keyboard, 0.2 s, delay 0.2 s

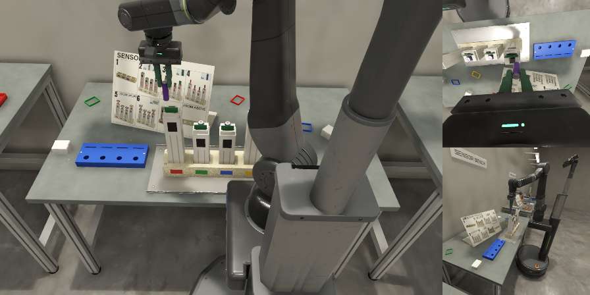R -157 543 791, -1 100 0, -100 -1 1, 17. Base. Camera 926, 1 72 70, 100 -2 0

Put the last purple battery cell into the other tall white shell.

> d1 f7 x8
